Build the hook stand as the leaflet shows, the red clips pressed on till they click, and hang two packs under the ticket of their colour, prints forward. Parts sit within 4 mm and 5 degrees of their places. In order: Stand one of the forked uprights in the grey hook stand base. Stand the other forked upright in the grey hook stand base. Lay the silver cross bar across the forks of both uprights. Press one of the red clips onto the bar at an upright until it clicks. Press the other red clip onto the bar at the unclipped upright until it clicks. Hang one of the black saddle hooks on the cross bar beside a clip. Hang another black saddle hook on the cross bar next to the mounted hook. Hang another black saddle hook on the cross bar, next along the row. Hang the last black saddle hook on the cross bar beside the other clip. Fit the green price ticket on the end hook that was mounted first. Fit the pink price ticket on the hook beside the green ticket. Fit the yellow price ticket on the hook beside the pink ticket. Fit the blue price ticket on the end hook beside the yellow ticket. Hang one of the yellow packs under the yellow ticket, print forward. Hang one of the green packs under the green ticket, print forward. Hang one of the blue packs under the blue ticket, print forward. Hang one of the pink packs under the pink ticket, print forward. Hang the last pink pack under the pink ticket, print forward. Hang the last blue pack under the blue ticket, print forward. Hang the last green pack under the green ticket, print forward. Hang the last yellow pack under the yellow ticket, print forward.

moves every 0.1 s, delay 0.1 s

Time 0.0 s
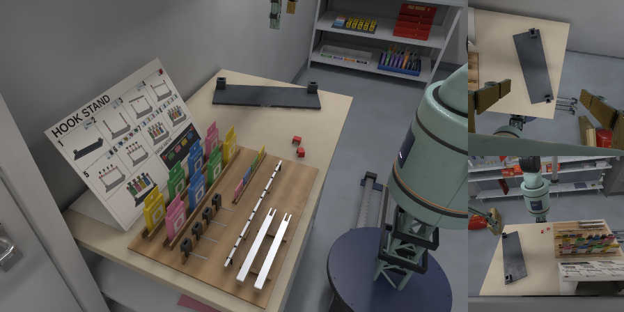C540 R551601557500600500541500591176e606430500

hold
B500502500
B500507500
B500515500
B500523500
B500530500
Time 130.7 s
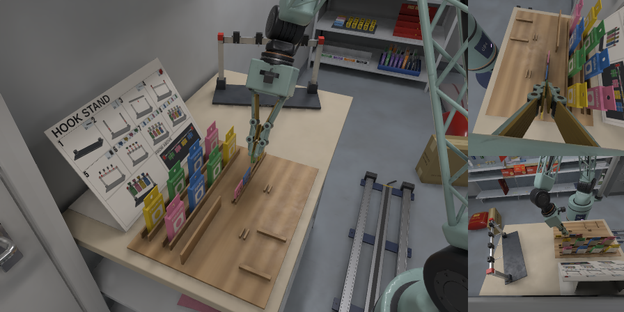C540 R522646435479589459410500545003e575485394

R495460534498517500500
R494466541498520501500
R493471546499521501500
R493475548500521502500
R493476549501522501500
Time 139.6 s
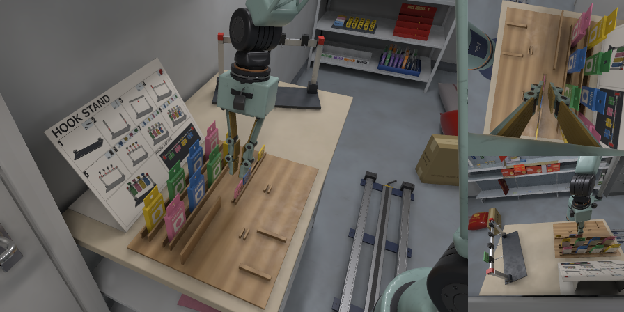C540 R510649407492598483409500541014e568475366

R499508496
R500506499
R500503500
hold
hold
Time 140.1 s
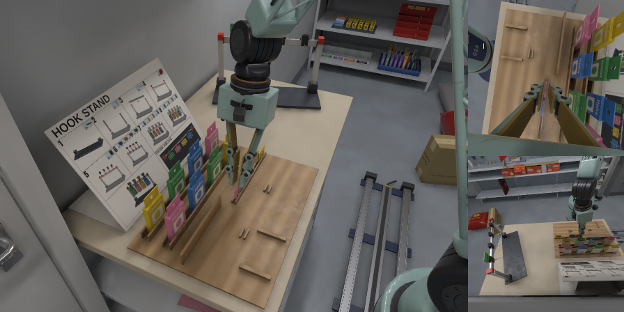C540 R510652406491598481409500542014e567476367

R500503500
R500507500
R500512500500499500500
R500515501
R500514500
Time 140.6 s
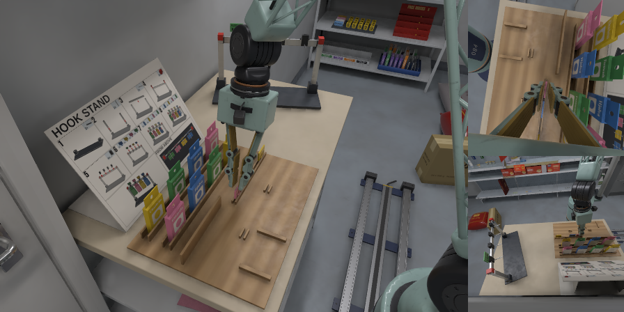C540 R510655406491598481409500541014e564478370

R500509500
R500504500
hold
hold
R500499500500500500486
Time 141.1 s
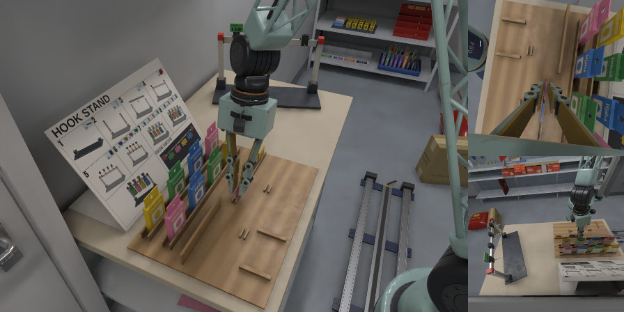C540 R510659406491598481409500541014e562479372

hold
hold
hold
hold
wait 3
R500494500
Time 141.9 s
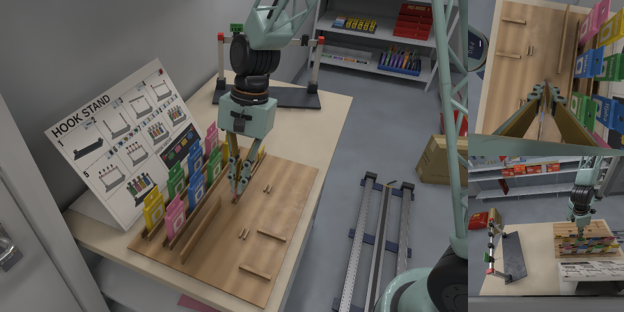C540 R510658406491598481409500541003e562479372

R500486501
R501473502
R501463505500502500500
R502458515499507500500
R502459527499512500500
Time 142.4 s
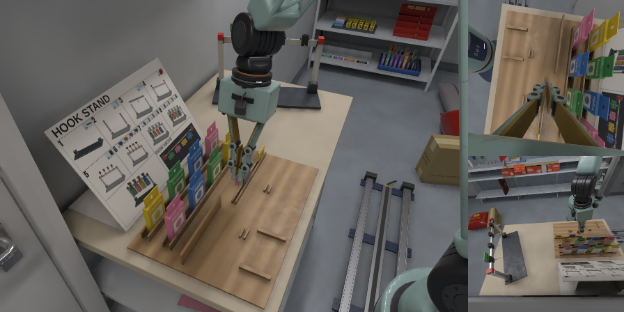C540 R510643409490598483411499545003e572474363

R504465538498517499500
R505470544499520499500
R505476549500521499500
R505480551501522500500
R505483552501522500500
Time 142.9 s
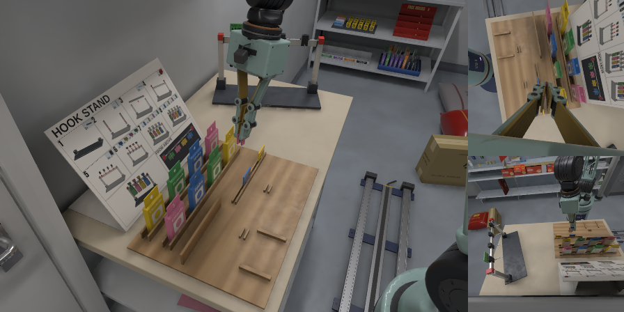C540 R513626435484598485435501576003e578473367

R506483552501522500500
R506483552501522499500
R507484553502522499500
R506484553502522500500
R506484553502522500500
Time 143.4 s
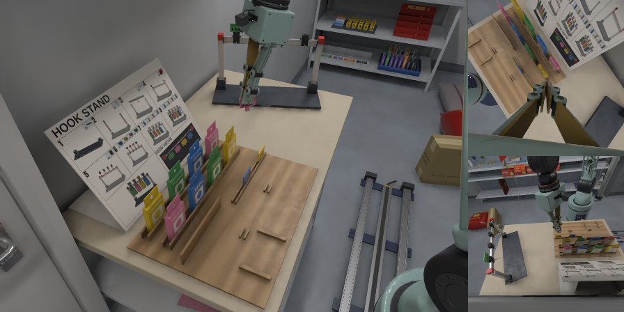C540 R517618460480598491467501594003e580476376

R506484553502522500500
R507485553502522499500
R507486553502520500500
R506488553502517500500
R507488554501511500500
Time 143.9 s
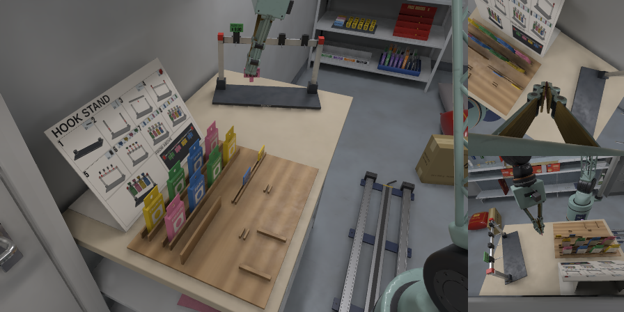C540 R521608490479598500505502600003e581481388

R506488554502505500500
R506489554502502500500
R506489554
R507490555
R506490555
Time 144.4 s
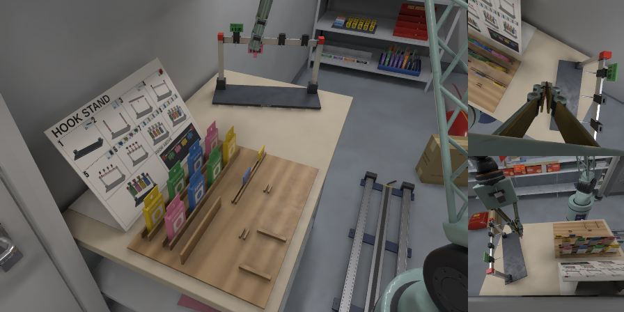C540 R525601519480598500507501600003e579492407

R506490555
R506491554
R506492554
R507492553
R505495544
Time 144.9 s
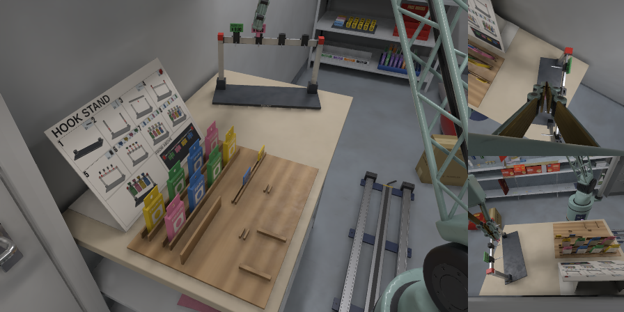C540 R528596544480598500507501600003e578511430

R503498533
R502503520
R502506511
R500507504
R500505501
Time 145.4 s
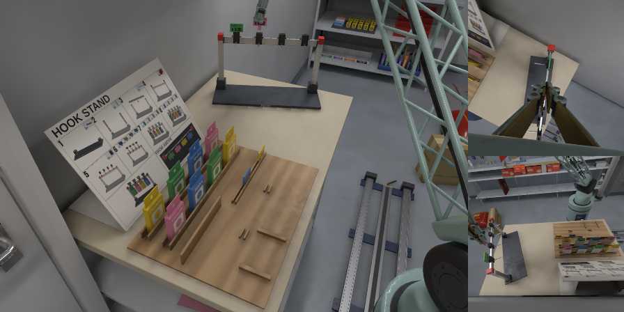C540 R529597554479598501507500600003e578520439

hold
hold
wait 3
R500501500
R500504500
R500506500
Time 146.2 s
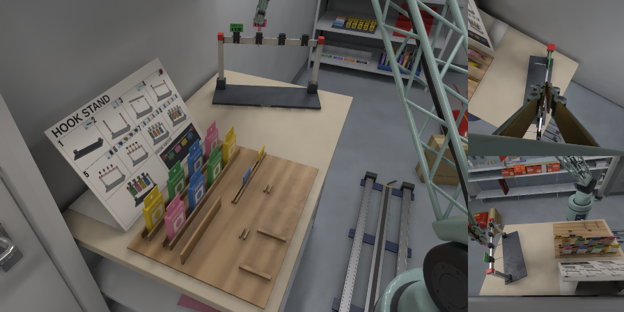C540 R529597554479598502507500600003e578519439

R500506500
R501505500
R501506500
R500506500
R500505500
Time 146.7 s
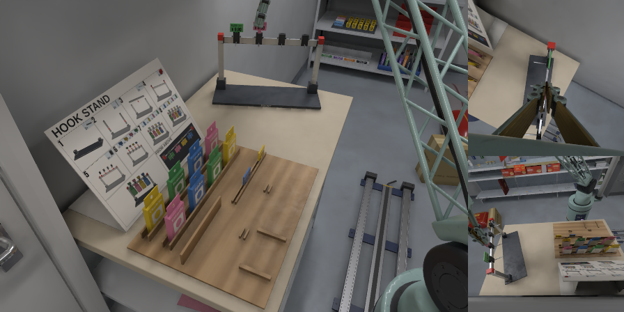C540 R529601554479598502507500600003e578519439

R500505500
R500506500
R500505499
hold
R500500501
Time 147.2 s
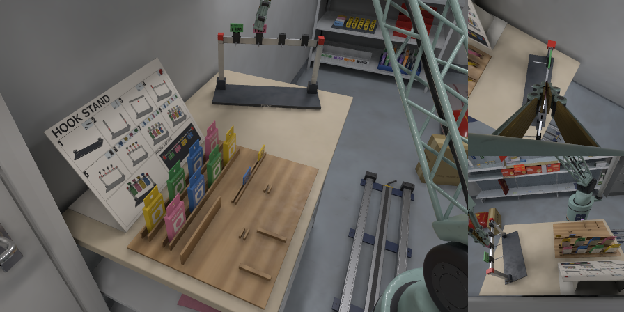C540 R529602554479598502507499600002e578518438

hold
hold
hold
hold
hold
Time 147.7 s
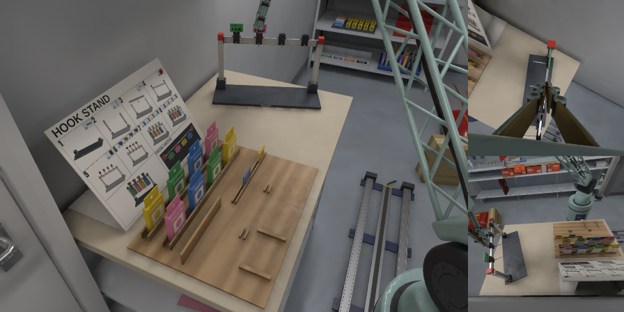C540 R529602554479598502507500600003e578519439

R500501499500500500514
R500501499500500500508
hold
hold
R500498500
R501493501
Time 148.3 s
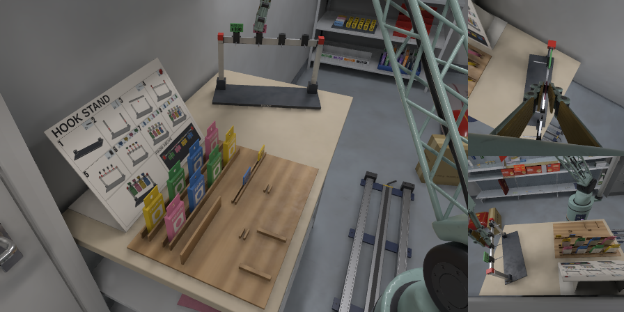C540 R529602554479598502507500600014e578519438

R503488500
R504484498
R503483494
R500485481
R498489466
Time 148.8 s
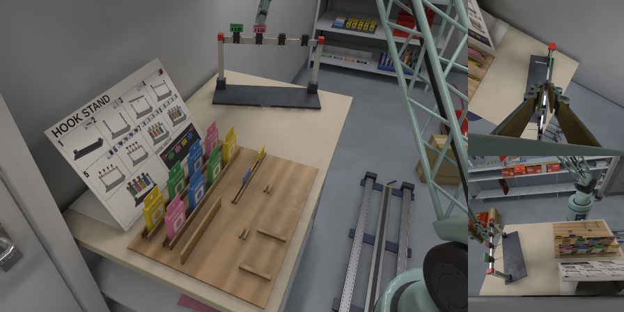C540 R531595550479598502508500600014e579515435

R497495454
R498503448
R498513446
R498518446
R498523449499498499500
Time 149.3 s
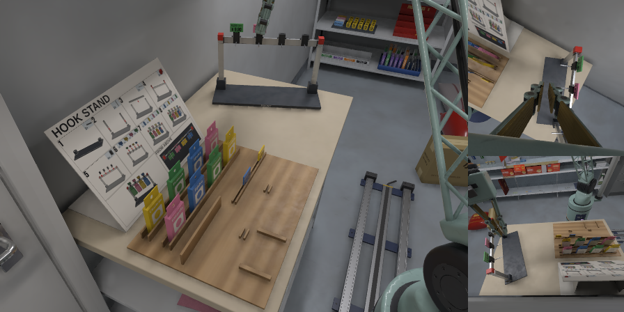C540 R529600521479598503507498600014e582493410

R499525451498495499500
R500526453498488499500
R500527455498481500500
R500528454498475500500
R500529454498473499500
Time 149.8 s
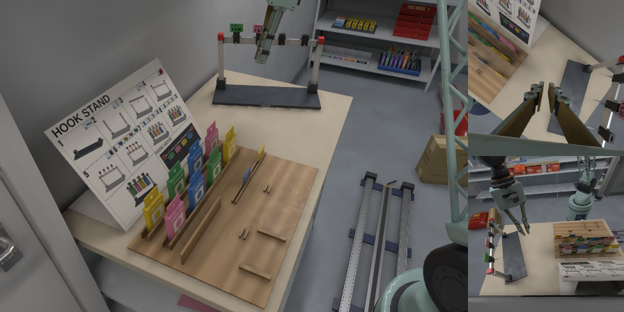C540 R529615495479598497476498597014e583485397

R499530453498472499500
R499531453498472499500
R499530454499472499500
R499530453499472499500
R499530453498472499500
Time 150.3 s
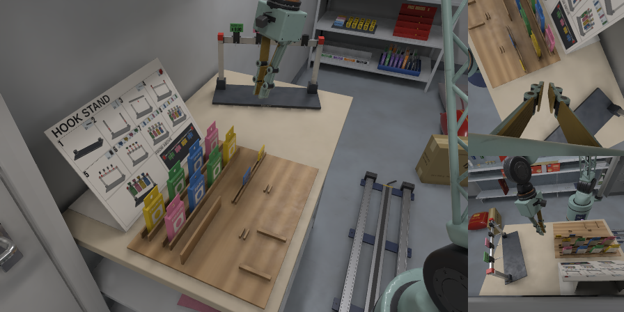C540 R528630472484598488435498576014e580483391

R500531454498472499500
R500530456499475500500
R500528458499479500500
R500524464499487499500
R499520473499494499500
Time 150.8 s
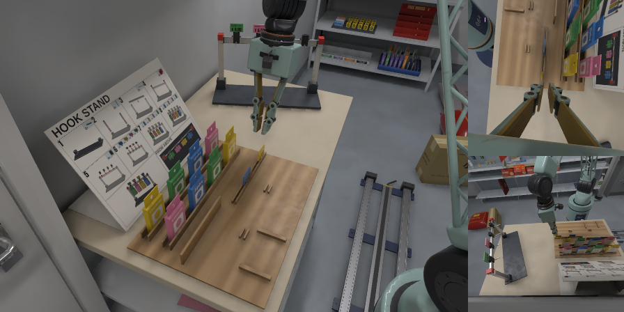C540 R528647448491598482410499543014e575482388

R500514484
R500511492
R500507497
R500505499499500500500
hold
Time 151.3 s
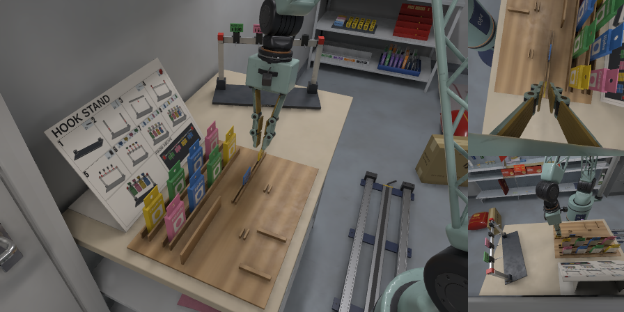C540 R527652445491598481409500542014e573483389

R500501501
hold
hold
hold
R500506500
R500513500
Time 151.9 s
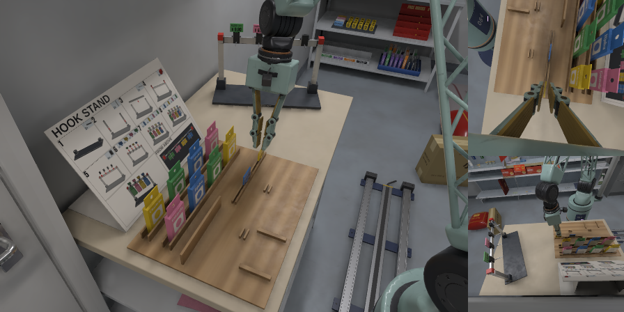C540 R527652445491598481409500542014e573483390

R500517500
R501515500
R500509500
R500503500
hold
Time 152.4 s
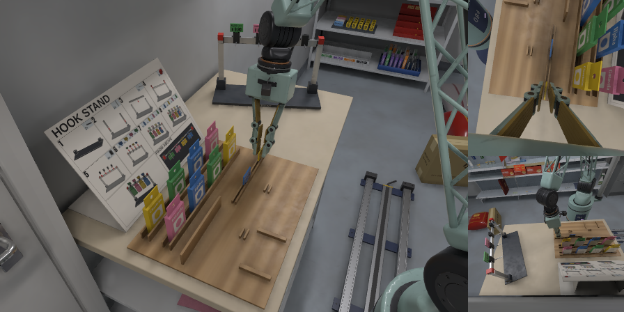C540 R527659445491598481409500542014e571486393

R500500500500500500486
hold
hold
hold
hold
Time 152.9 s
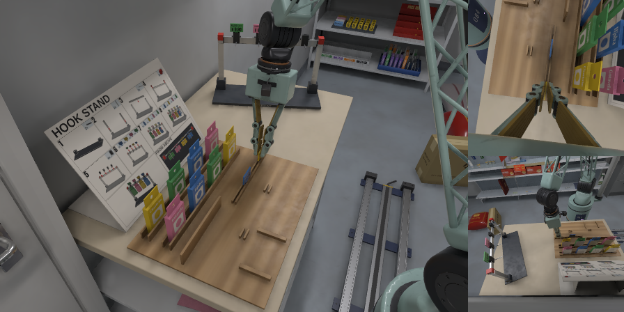C540 R527659445491598481409500542003e571486393

hold
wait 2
R500493500
R500486501
R501481502
R501480505
